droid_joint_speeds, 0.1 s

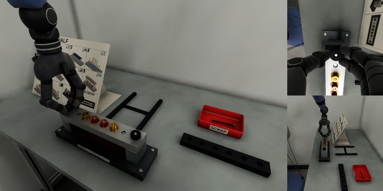R joints 136 13 -129 125 -44 23 -163, 578 5 125, 0 0 -100, 100 -2 0, 18, tips 0 -21 176, 15 19 177, -15 19 177. Torso joints 605. Base. Camera 319 -420 435, 74 40 -54, 47 -88 -1

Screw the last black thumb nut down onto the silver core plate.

[-0.07, 0.02, 0.10, 0.00, -0.12, -0.04, 1.61, 0.99, 0.000, 0.000, 0.000, 0.000, 0.000, 0.000, 0.000, 0.000, 0.000, 0.005, 0.000, 0.000, 0.00]
